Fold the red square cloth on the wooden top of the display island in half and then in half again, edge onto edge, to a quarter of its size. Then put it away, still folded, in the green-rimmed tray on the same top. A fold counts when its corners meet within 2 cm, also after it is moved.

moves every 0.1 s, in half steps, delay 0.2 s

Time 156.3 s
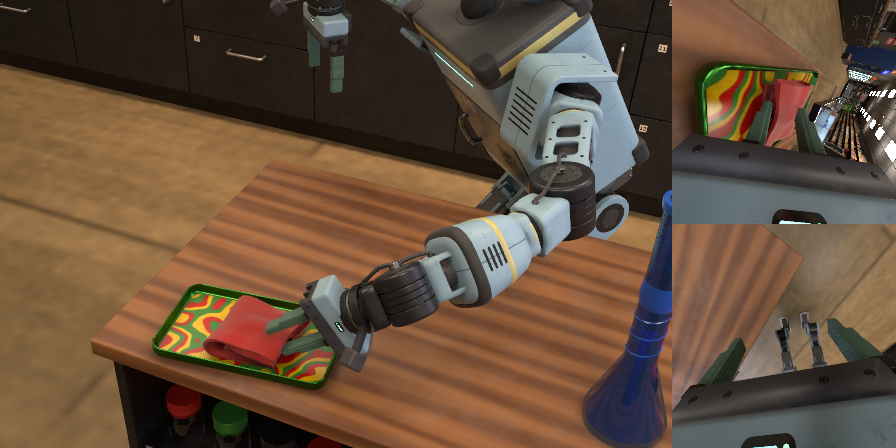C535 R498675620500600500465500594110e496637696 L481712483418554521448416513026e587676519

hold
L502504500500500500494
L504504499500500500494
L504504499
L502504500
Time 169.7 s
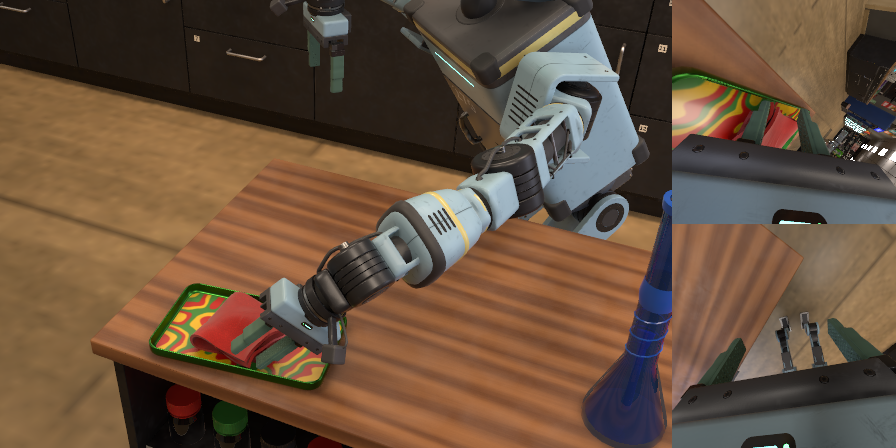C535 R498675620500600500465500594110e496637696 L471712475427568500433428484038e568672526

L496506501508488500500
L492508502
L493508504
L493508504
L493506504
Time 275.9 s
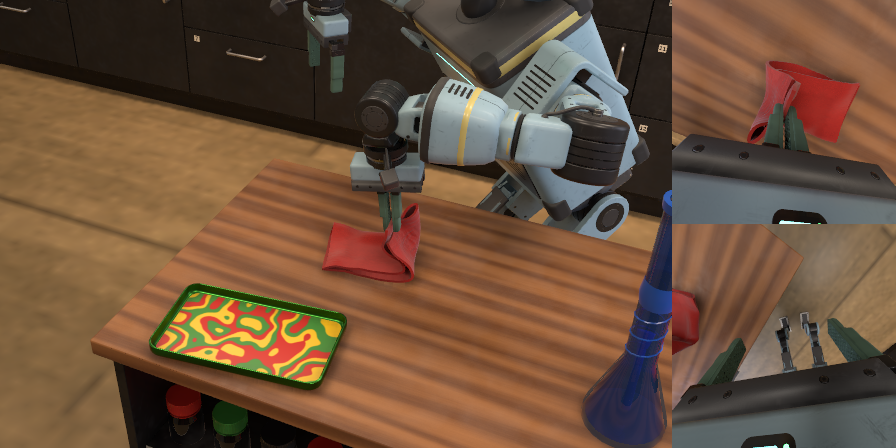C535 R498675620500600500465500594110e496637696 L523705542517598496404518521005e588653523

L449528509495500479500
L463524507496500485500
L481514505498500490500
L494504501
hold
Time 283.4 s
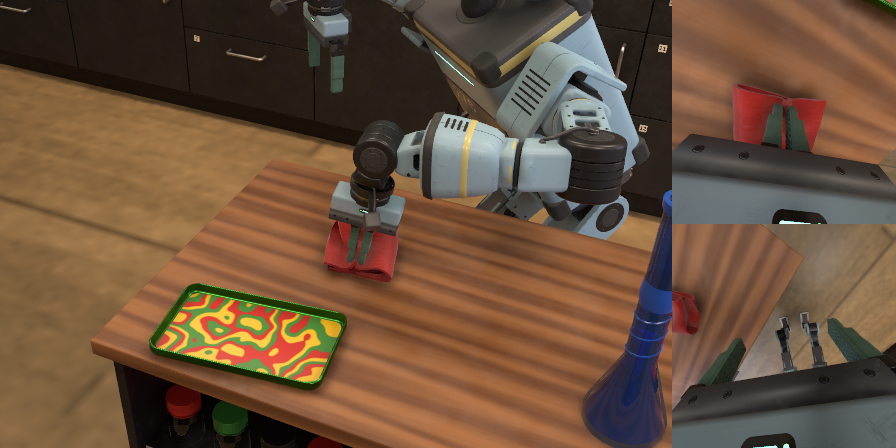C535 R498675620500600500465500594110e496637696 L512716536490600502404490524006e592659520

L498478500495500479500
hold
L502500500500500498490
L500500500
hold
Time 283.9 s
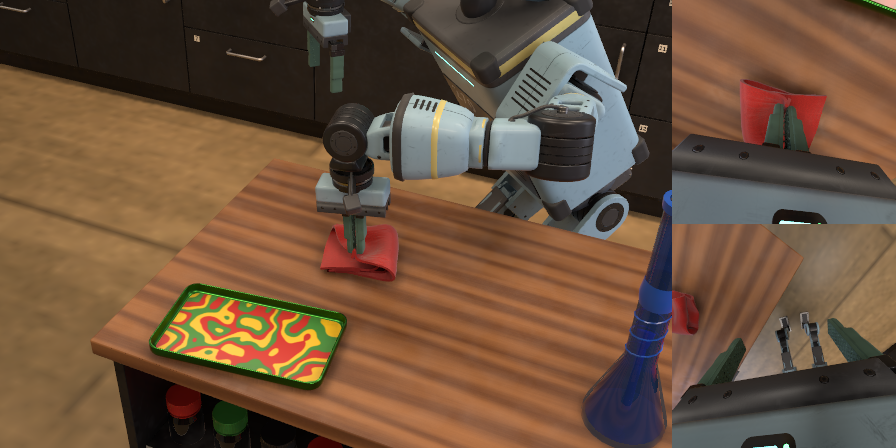C535 R498675620500600500465500594110e496637696 L512711536508600498403508524004e583655523

hold
hold
L494500500498498492500
L488500501494498485500
L480502503493500481500e446500522
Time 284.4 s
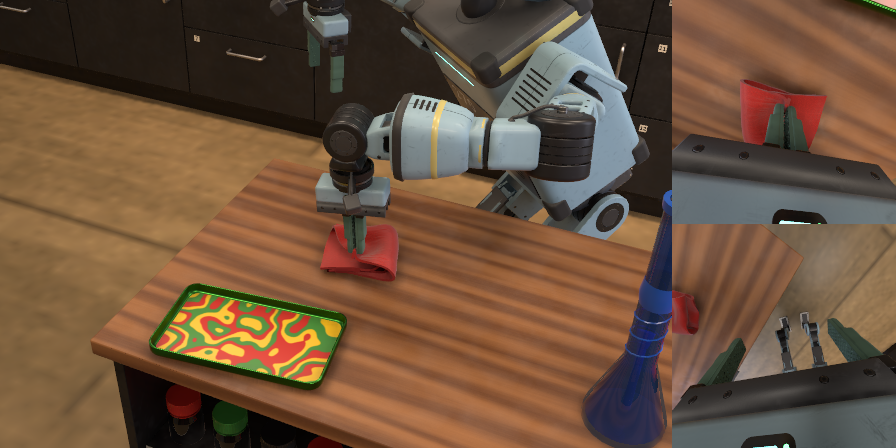C535 R498675620500600500465500594110e496637696 L512711536510599498403510524004e582654524

L478506504495500479500e441500528
L480512501495500479500e443502529
L484512500494500483500
L492508500
L498502500500500498500
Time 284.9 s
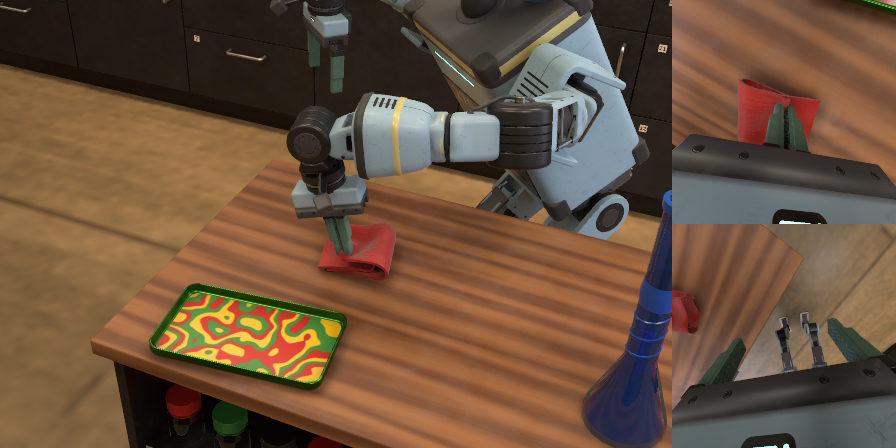C535 R498675620500600500465500594110e496637696 L507713537526596493407527523004e570654530

hold
hold
hold
L498502499
L496502499500500500522
L488496503500500502500
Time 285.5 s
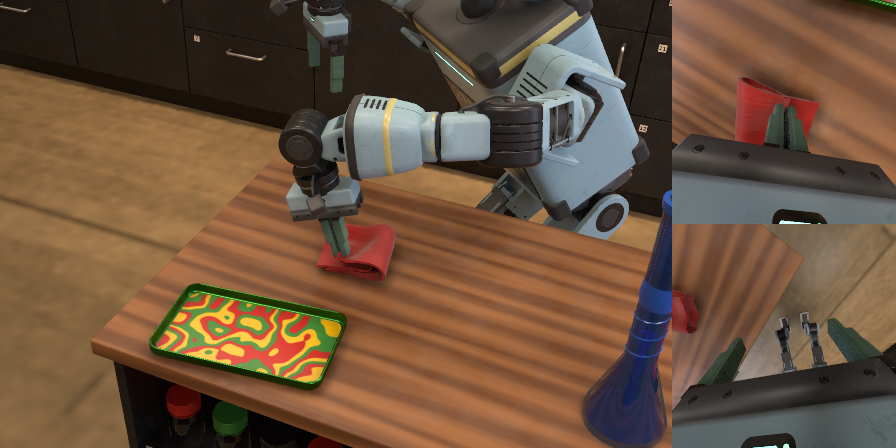C535 R498675620500600500465500594110e496637696 L506713537528596493407529523004e567654531

L483490504501500506527
L485482504503500514500
L492474500505500521508
L506468499507500527500
L516468498507500527500
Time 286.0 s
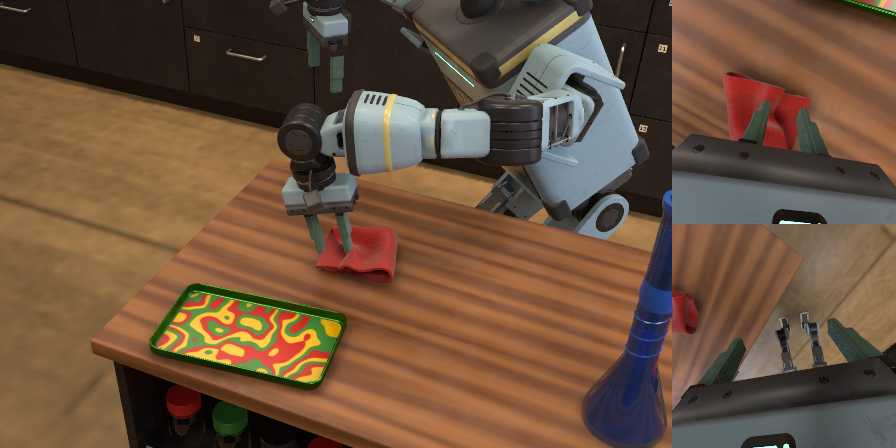C535 R498675620500600500465500594110e496637696 L503710537519598495405520523044e569653530

L514480498504500517500
L504492501504500507500
hold
L500500500500500500500
hold
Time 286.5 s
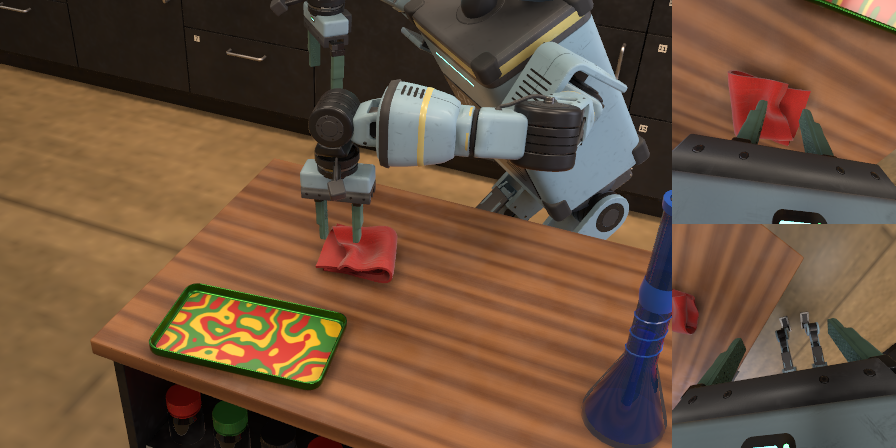C535 R498675620500600500465500594110e496638696 L505706537506600499403506524044e578652526

hold
L508504506500500500492
L514508513500500502500
L518516514501500504500
L516524513501500504500
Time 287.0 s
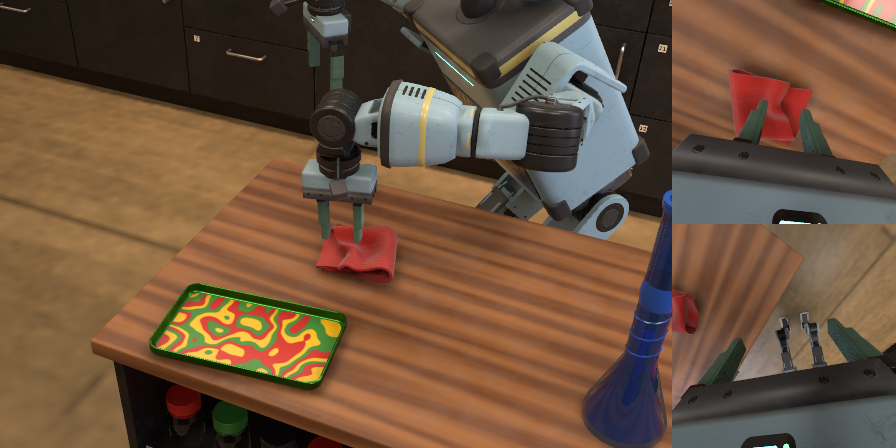C535 R498675620500600500465500594110e496637696 L507706538505600499403505524036e580652525

L511526510501500504500
L506522507e510516491
L504514501
hold
hold
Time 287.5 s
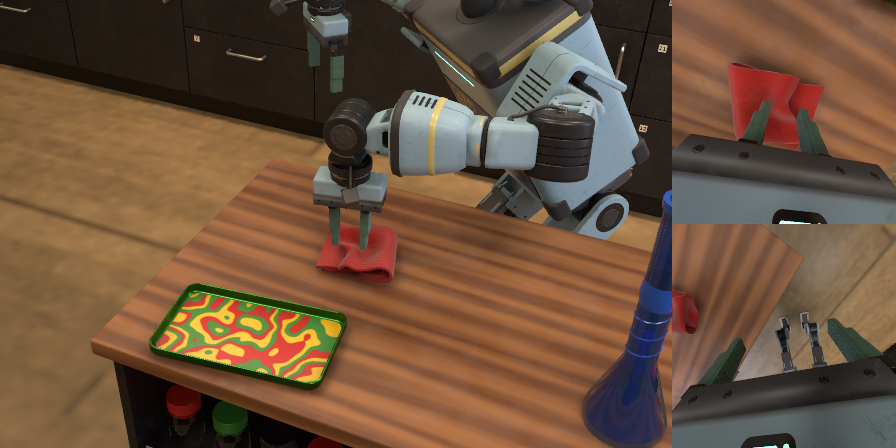C535 R498675620500600500465500594110e496637696 L510712540502600499403503524036e583655523

hold
L498502500
L498506500
L500510502
L500512502500502502500
L500512500
L500512500
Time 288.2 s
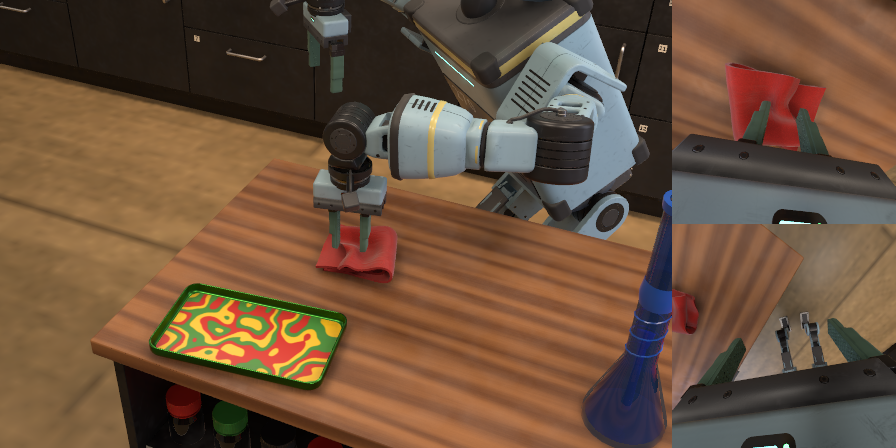C535 R498675620500600500465500594110e496637696 L509713541502600499403502524036e583656523

L500512500
L500512500
L500512500
L500512500
L500512500
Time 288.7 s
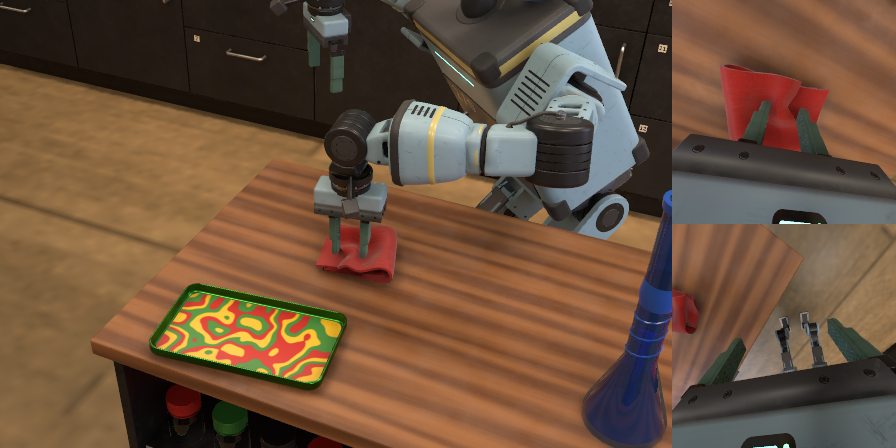C535 R498675620500600500465500594110e496637696 L509717540502600499403502524036e583657523

L500512500
L500500500
hold
L500500500
hold
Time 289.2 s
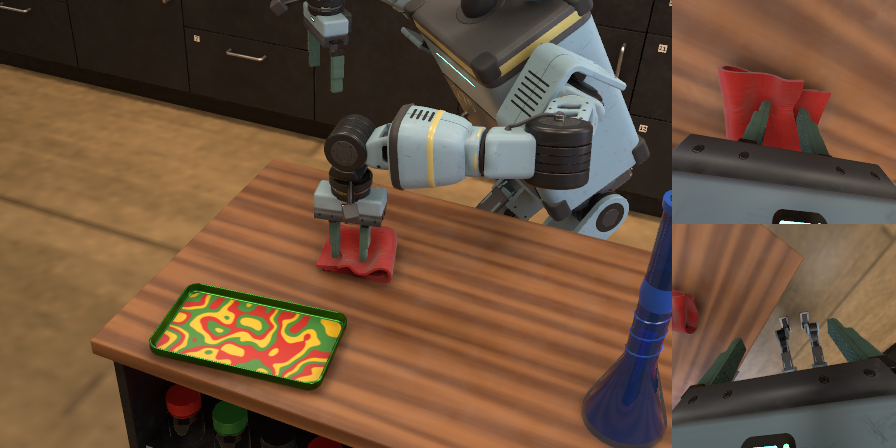C535 R498675620500600500465500594110e496637696 L509718540502600499403502524036e583657523

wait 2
L500502500502500500490
L502504500502500500490
L504504499500500502490
L506502499501500504490
L506500499502500510491
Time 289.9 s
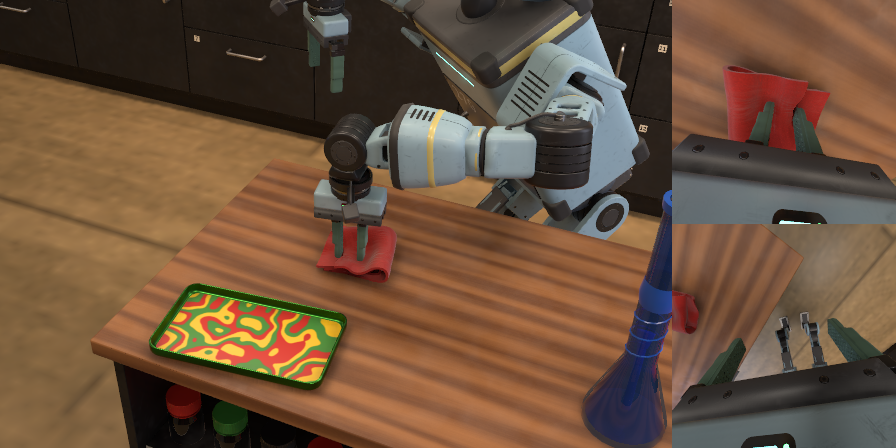C535 R498675620500600500465500594110e496637696 L509718540502600500403502524025e583657522

L506500499504500515500
L508498498504500517500
L510498498505500519494
L508498498504500515494
L505498497502500508500
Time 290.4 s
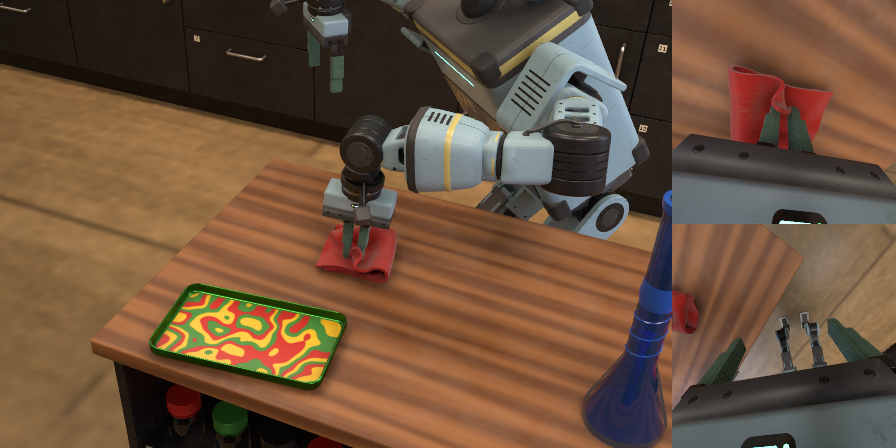C535 R498675620500600500465500594110e496637696 L511718540490599503404490524007e593660519

L505492497498500492500
L505484497494500477500
L500474500492500469490
L496472501492500469500
L496482501493500479500
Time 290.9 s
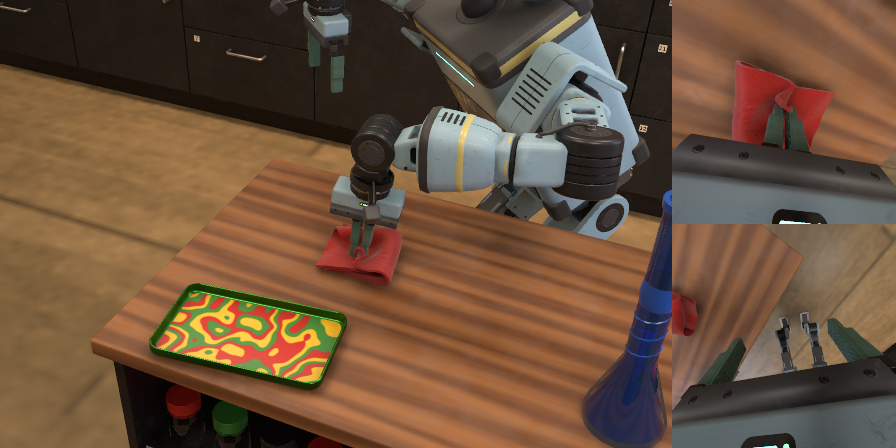C535 R498675620500600500465500594110e496637696 L513715539496600501403495524004e588657521

L498494500
hold
hold
L496502501498500492500
L492504502498500484500
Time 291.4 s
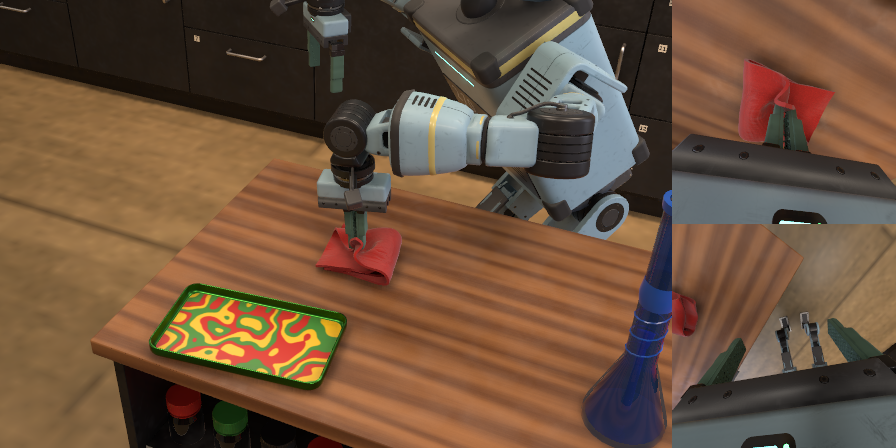C535 R498675620500600500465500594110e496637696 L512712540508600498403508524004e583654524

L490508502494500477500e450500521
L490510502493500473500
L488514503493500471500
L488516501493500471500
L488516501492500475500
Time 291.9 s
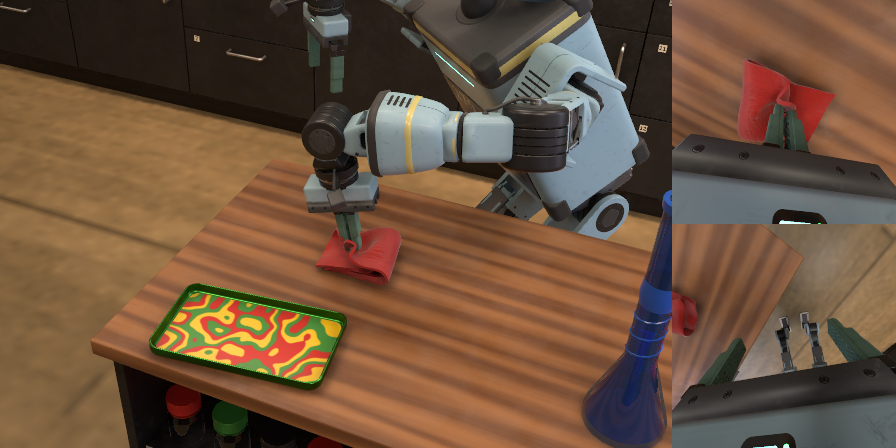C535 R498675620500600500465500594110e496638696 L510713540526597494406526524004e569653530

L490512502493500481500
L496508501497500488500
hold
L500500500
hold
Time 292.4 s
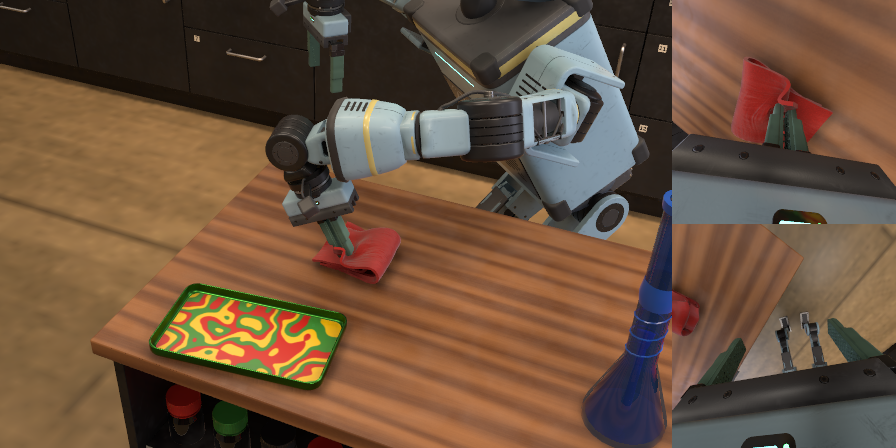C535 R498675620500600500465500594110e496638696 L508716541542590490413543522004e560655536

L498500500500500500510
L494500501499500504500
L490498502500498506518
L486496503502498510500
L481494505503500514510
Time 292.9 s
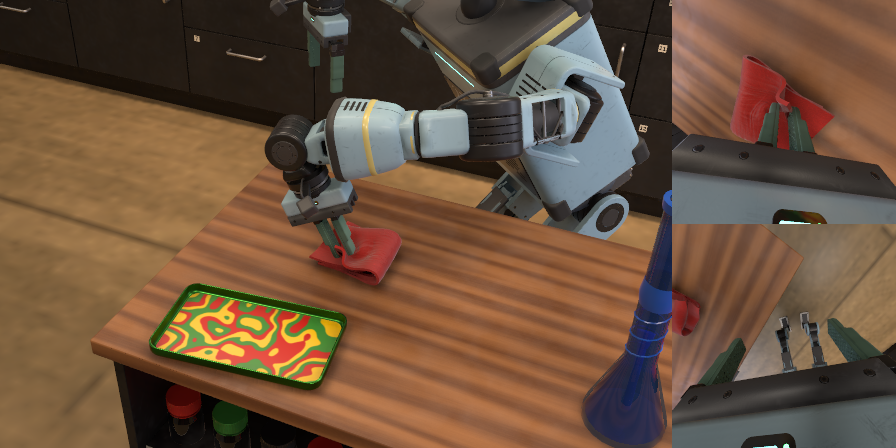C535 R498675620500600500465500594110e496638696 L507716541540591490412542522020e560655536

L477494506504500517500
L475492506504500517504
L477484506505500519500
L481474507506500523500
L491466504507500527500e539494476
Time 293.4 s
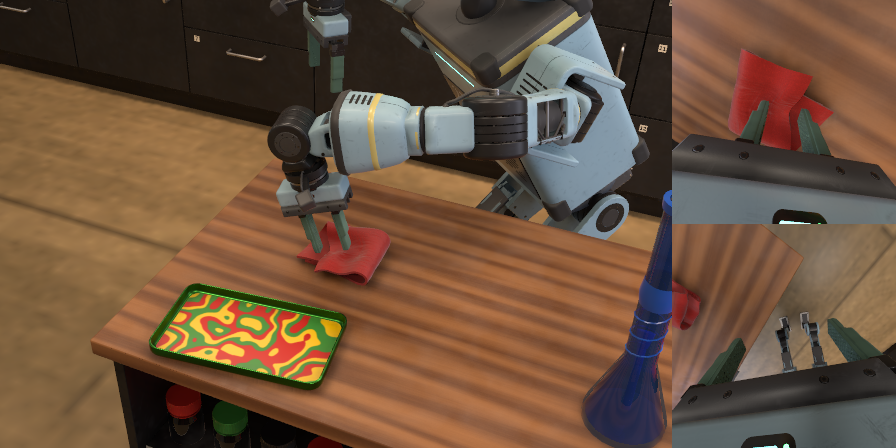C535 R498675620500600500465500594110e496638696 L502714542528596493407529523040e562654535

L500462500507500527500
L509464496506500525500
L514470497506500523500
L510484499504500515500
L504494499
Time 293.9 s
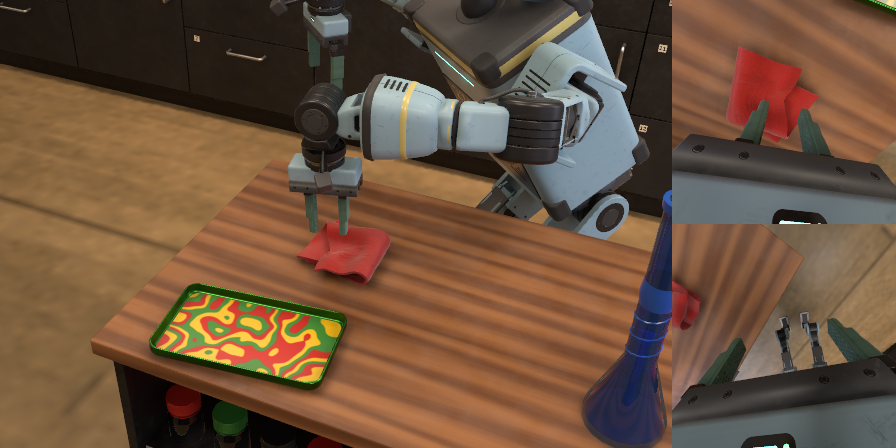C535 R498675620500600500465500594110e496638696 L501705542502600499403502523040e576651528

hold
hold
L489512505498510492488
L478524510494520485500
L469532514493524481500
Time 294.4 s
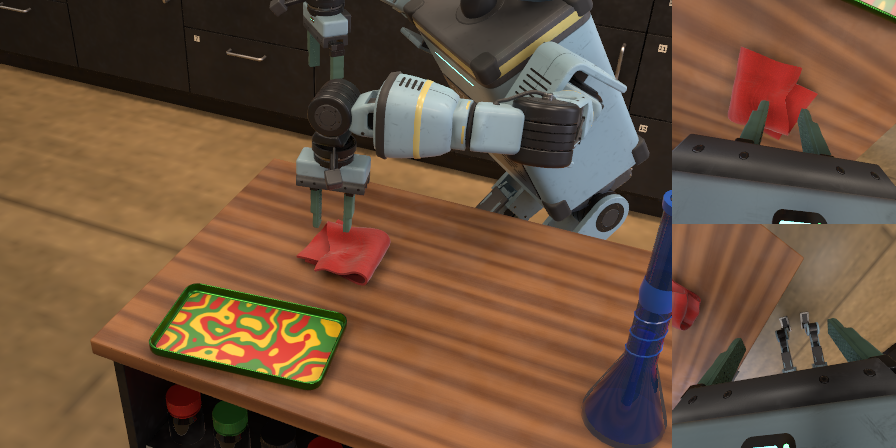C535 R498675620500600500465500594110e496638696 L502704542500600500403500524039e577651527

L468530512494524483500
L472528511494524483500
L474526511494522485500
L484516508496514491500
L494506501
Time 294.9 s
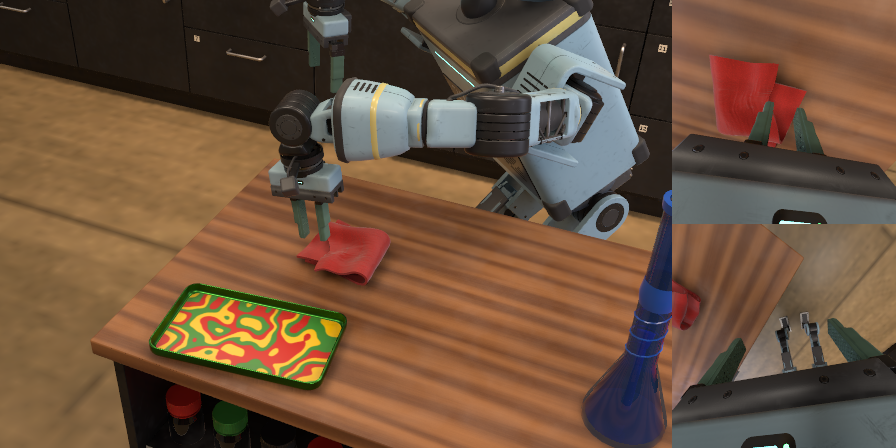C535 R498675620500600500465500594110e496638696 L494712546515599492412517544028e562652535

hold
hold
hold
L498506500
L498510500e499512496
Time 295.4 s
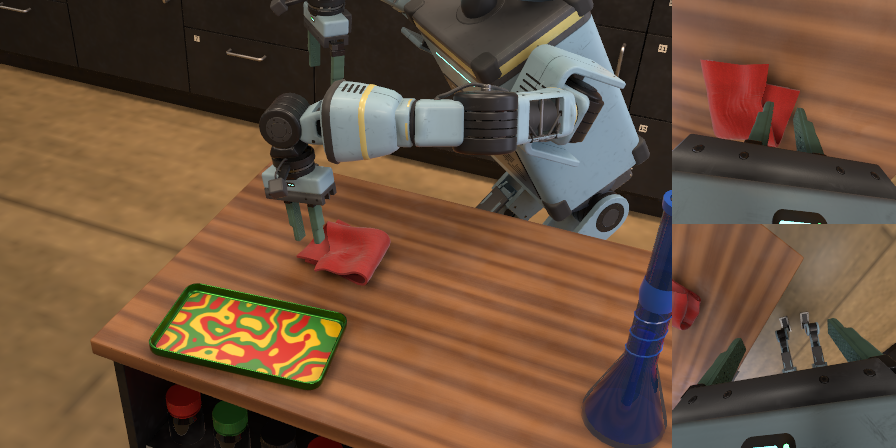C535 R498675620500600500465500594110e496638696 L493713546518598491414520548028e558653538

L498512500
L498512499
L498512500
L498510500
L498510500
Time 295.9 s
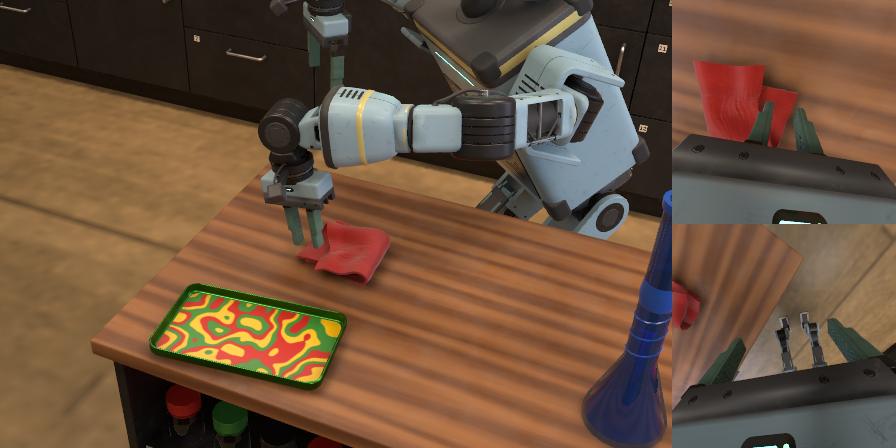C535 R498675620500600500465500594110e496637696 L492716546518598490414520547028e558655537

L498512500
L500512500
L500512500
L500512500
L500512500
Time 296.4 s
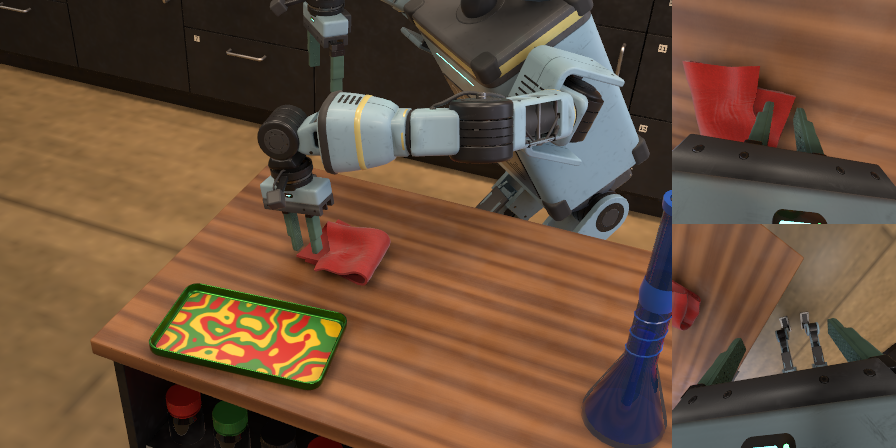C535 R498675620500600500465500594110e496637696 L492719546517598490414520547028e557656537

L500512500
L500500500
hold
hold
hold
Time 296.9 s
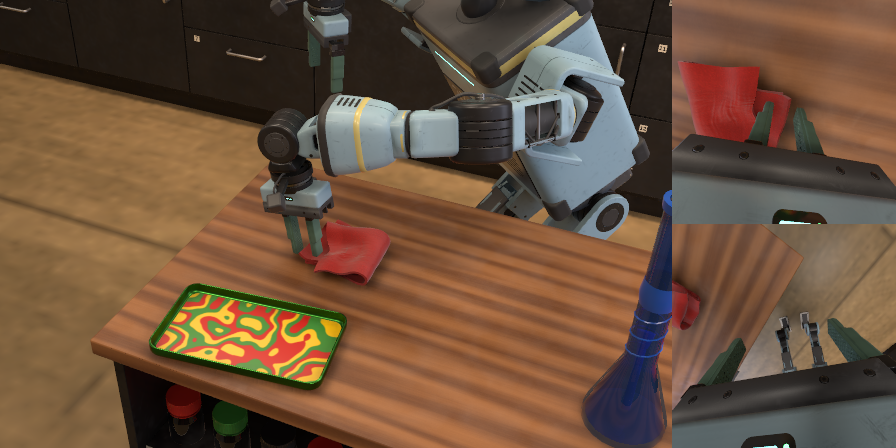C535 R498675620500600500465500594110e496637696 L492720546518598490414520547028e557657537

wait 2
L502502500500500500493
L504504499500500500488
L503502497
L505502497500500500496
L507502496
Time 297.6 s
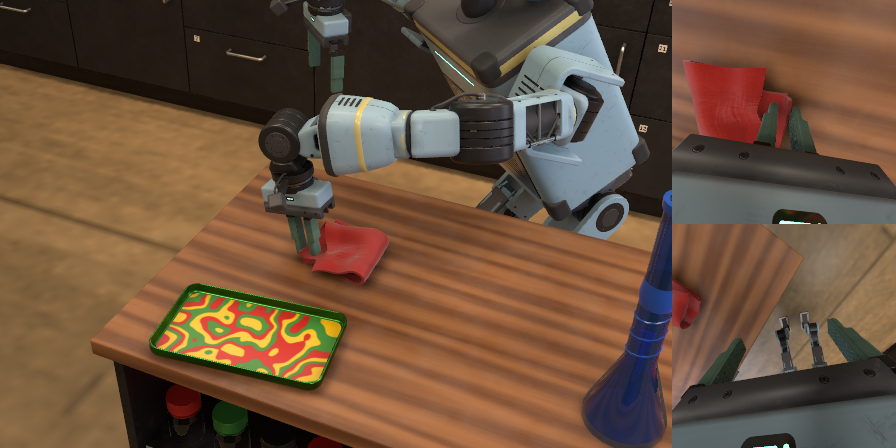C535 R498675620500600500465500594110e496637696 L492720546518598490414520547016e557656537

L507502496500498500494
L505502497500498500494
hold
hold
hold
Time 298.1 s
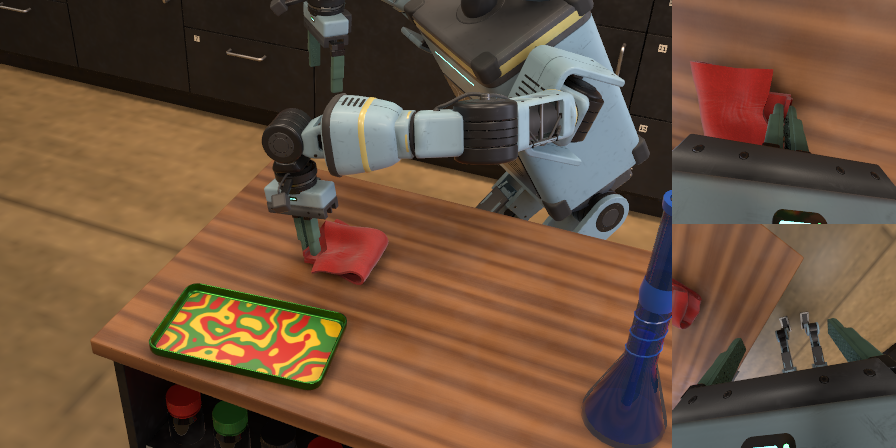C535 R498675620500600500465500594110e496637696 L493719545518598490414520547004e558656536

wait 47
L501496498500502502500
L503486497502502501500
L507478496503502503500
L511472493504500507500
L514470490505500511500
L518472489507500513500
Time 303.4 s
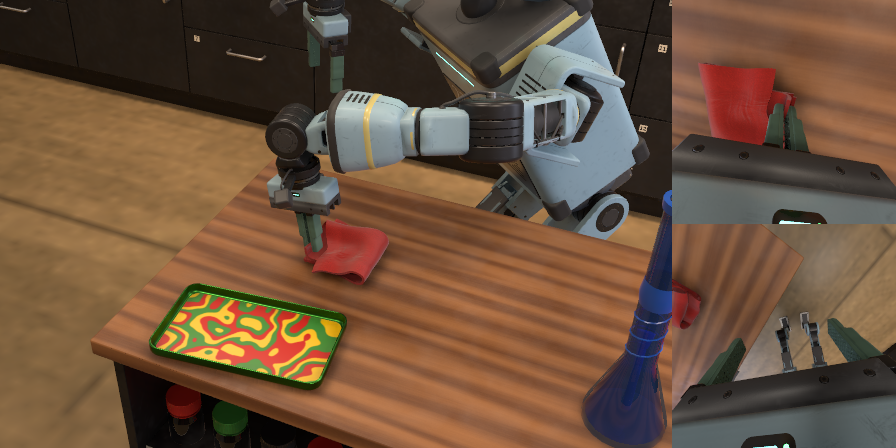C535 R498675620500600500465500594110e496637696 L495715544514599492414517548004e562654534

L522476488507500513500
L523482486509500512500
L520486489507500513500
L516490492507500511500
L509494496
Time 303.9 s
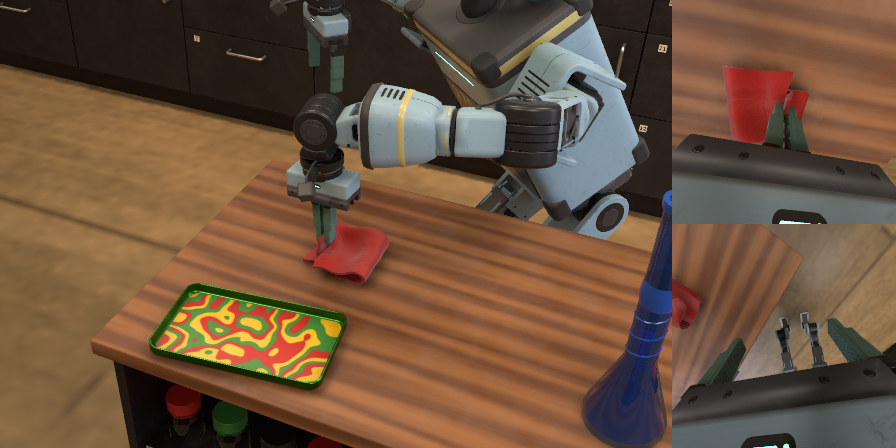C535 R498675620500600500465500594110e496637696 L500710541504600498413504549004e572653529

hold
L500500500500500500500
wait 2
L500502500
L497506503497500497500
L495512505494498491500e476502510
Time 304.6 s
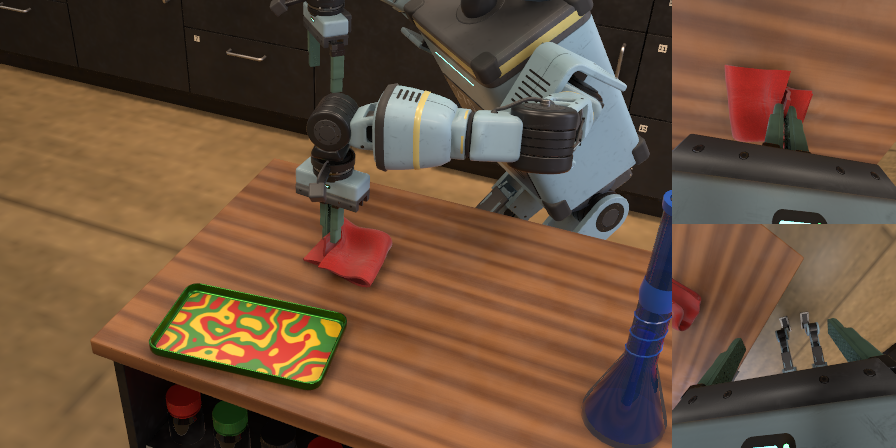C535 R498675620500600500465500594110e496637696 L502709541500600500413500549004e577653526

L492520508492498485500e463506516
L488526511492500484500
L486528512489500482500
L488526511489500482500
L488522509490500484500
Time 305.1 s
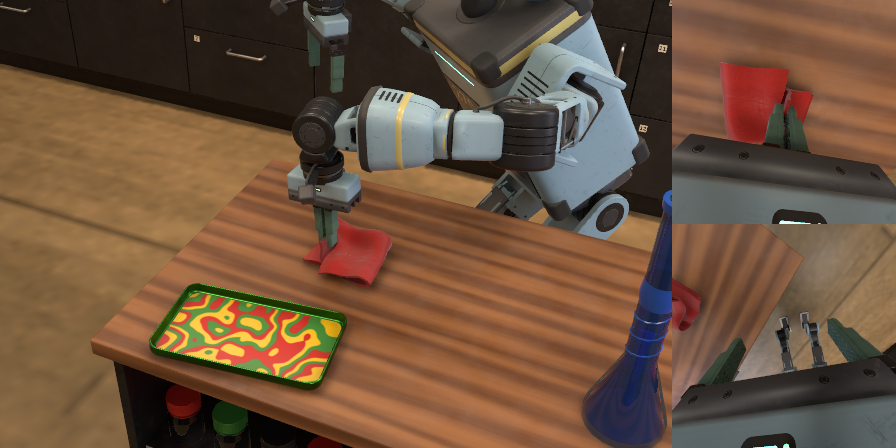C535 R498675620500600500465500594110e496637696 L500714543511599494413512548004e567654531

L491518506493500487500
L495508505
L499502502
hold
hold
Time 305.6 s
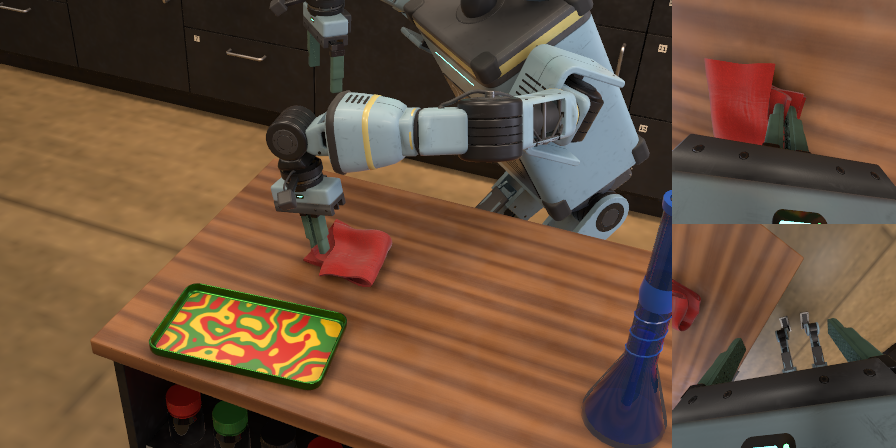C535 R498675620500600500465500594110e496637696 L497718545521597488415524547004e560655536

L496500501504500507509
L491500504508500515518
L489498505511500520500
L489496507511500520511
L491496506511500520500
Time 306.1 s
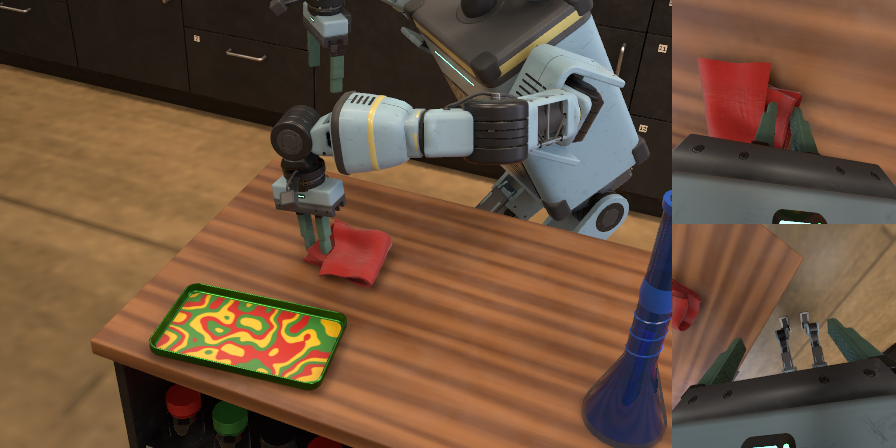C535 R498675620500600500465500594110e496637696 L496718545513599493413514548022e563655533

L493496504511500518504
L493494504507500511500
L493490504
L494480501
L496470501e500496502
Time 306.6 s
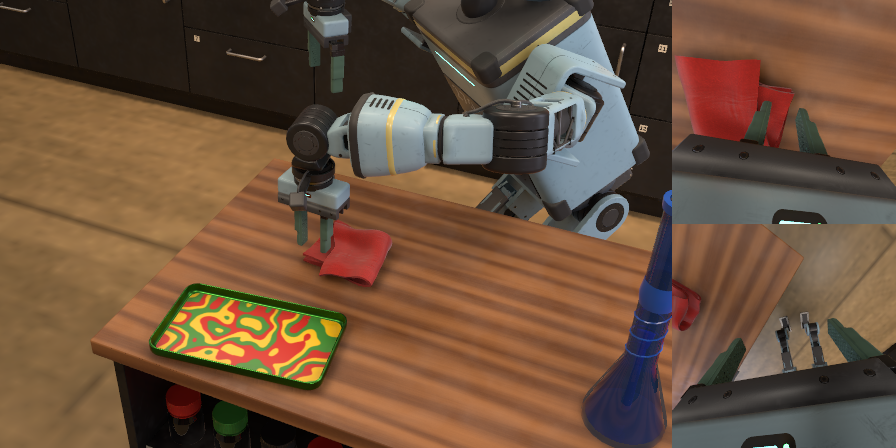C535 R498675620500600500465500594110e496637696 L494717546500600500412500548034e568656530

L500466500
L504470499500500500500
L502480500
hold
hold
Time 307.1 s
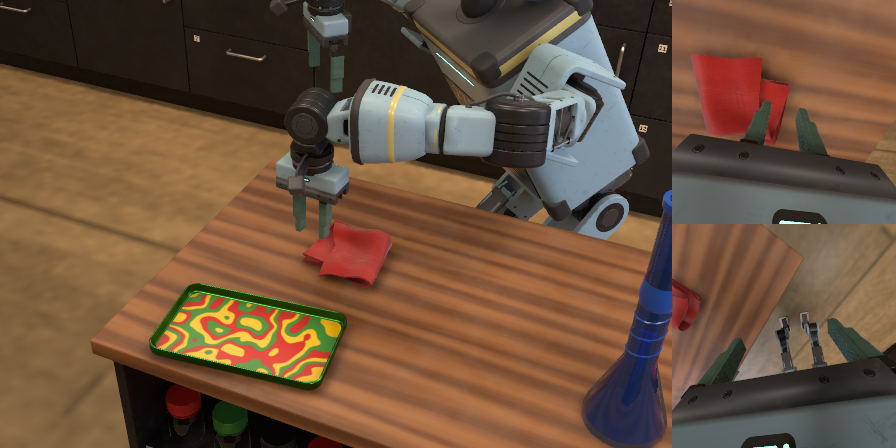C535 R498675620500600500465500594110e496637696 L494709547500600500412500548034e569653530

hold
L504500493503514503500
L507498486505528505500
L508496482505534505500
L508496482505536505500
L508496482506534507500
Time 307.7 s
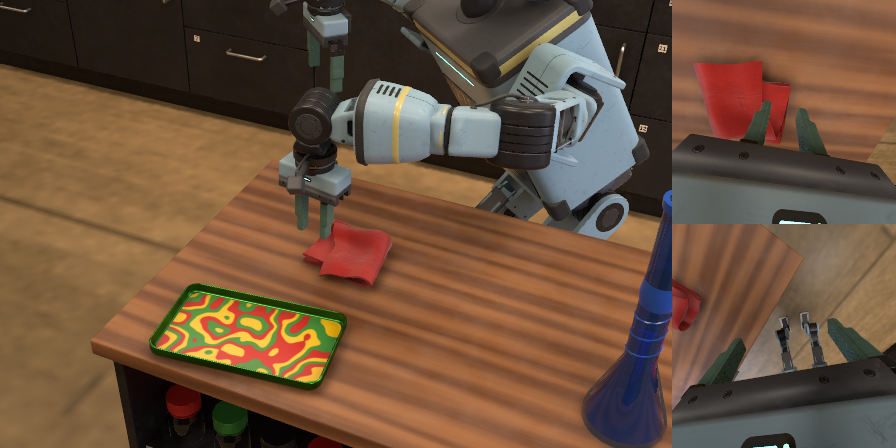C535 R498675620500600500465500594110e496637696 L494709545499600502418498557034e571654529

L508498482506534507500
L508498483505534505500e515516488
L508498483505534505500
L508498483505534505500
L510496483505534505497
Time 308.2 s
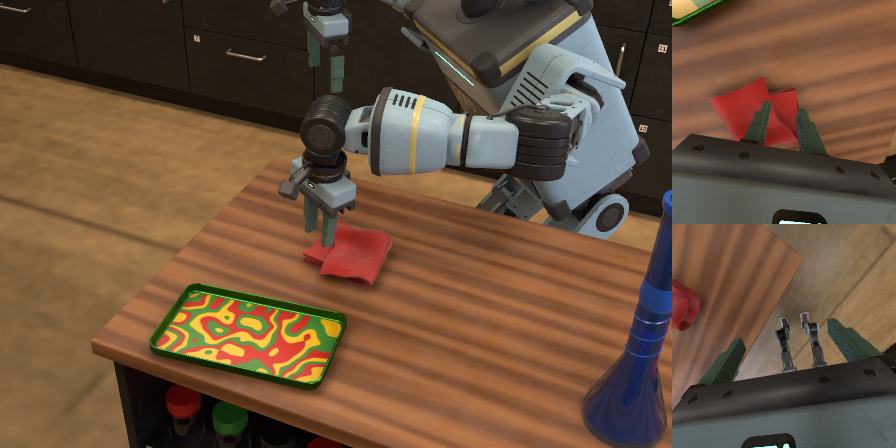C535 R498675620500600500465500594110e496637696 L497708540495600508440490580034e575656526

L508500483507534502500
L506506482507534502500
L506510484506536500500
L506512484506536500500
L506510484506536500500e493520498
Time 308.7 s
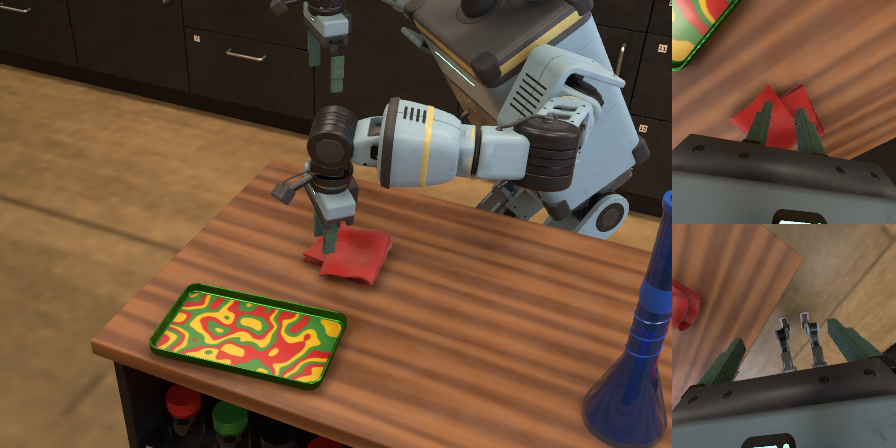C535 R498675620500600500465500594110e496637696 L499708535495598517472482594031e578660524

L506510484508536500500e492516500
L508510483508536500500e490514501
L506508484506536500500
L508508483506534500500
L508510483506532499500
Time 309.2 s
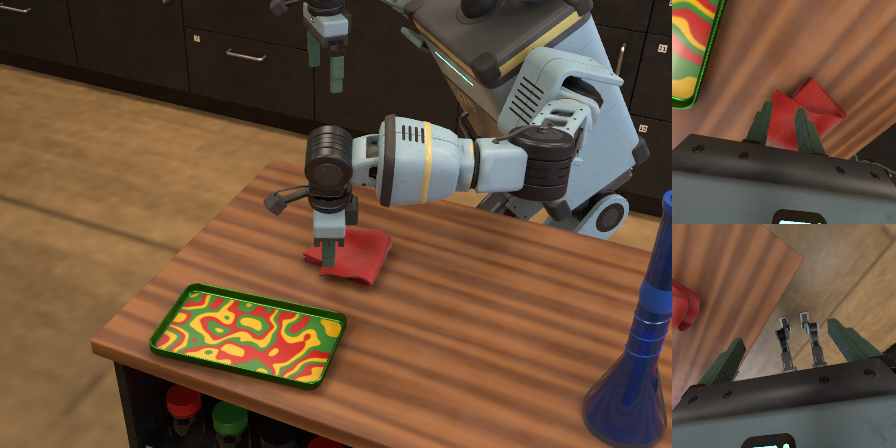C535 R498675620500600500465500594110e496638696 L501711531502597525505475597031e576663524

L506506490504520499500
L501502498
hold
hold
L498502500
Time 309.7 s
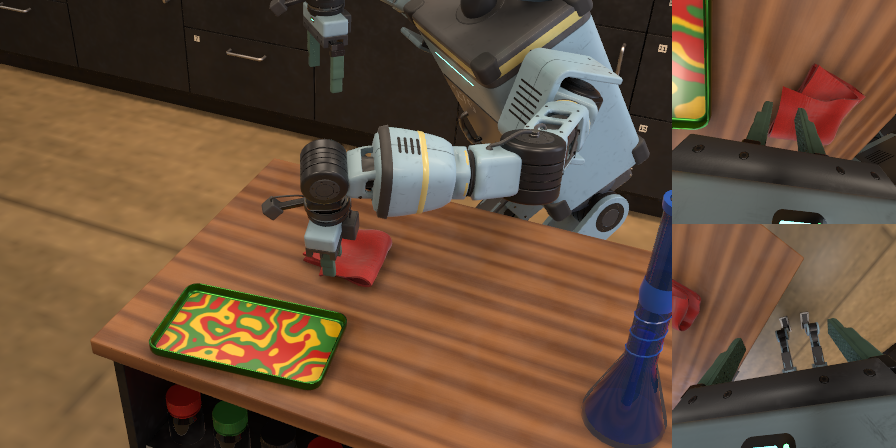C535 R498675620500600500465500594110e496638696 L502712528507596528523472593031e574664524

L498506500
L498510500
L498512500500502500500
L498512500
L499512502
L499512502
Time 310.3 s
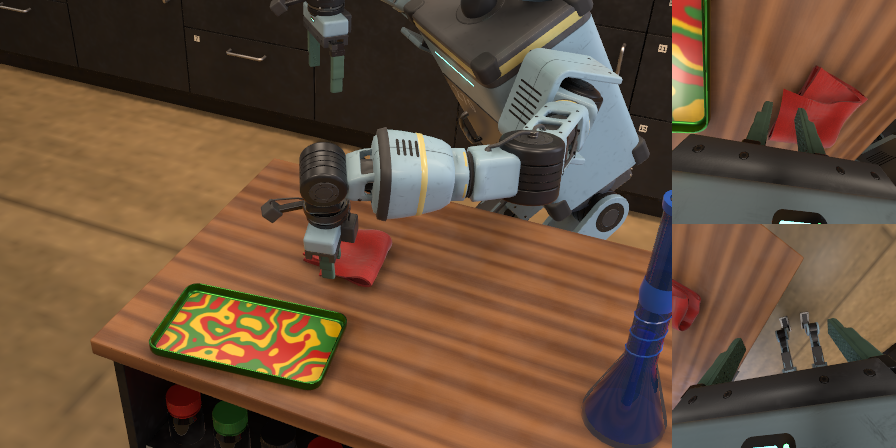C535 R498675620500600500465500594110e496638696 L501714529507596527523472593031e574665524

L500512500
L500512500
L500512500
L500512500
L500512500
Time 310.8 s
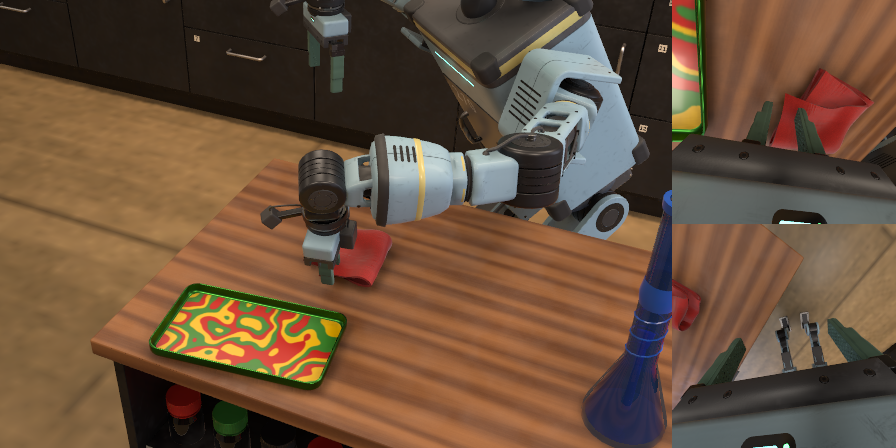C535 R498675620500600500465500594110e496638696 L501717529507596527523472593031e574666524

L500512500
L500512500
L500512500
L500500500
hold
